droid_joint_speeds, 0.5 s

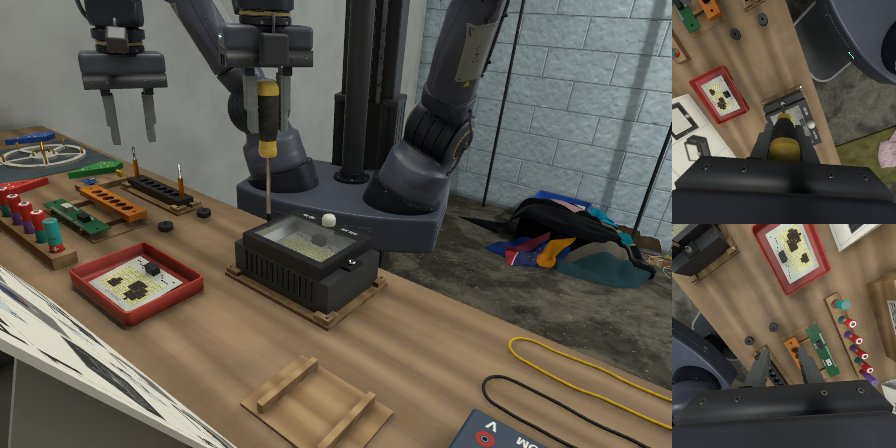R joints 26 16 44 96 -31 81 -22, 425 -228 971, 0 0 -100, 72 -69 0, 39. L joints -17 32 31 77 -30 90 -87, 431 7 1020, 0 0 -100, -67 74 0, 29. Torso joints 404. Base. Camera 978 285 1163, -86 -27 -43, -32 94 5

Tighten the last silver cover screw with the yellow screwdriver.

[0.00, 0.00, 0.00, 0.00, 0.00, 0.00, 0.00, 0.64, -0.27, -0.07, -0.42, 0.01, 0.20, -0.07, 1.98, 1.00, 0.000, 0.000, 0.000, 0.000]
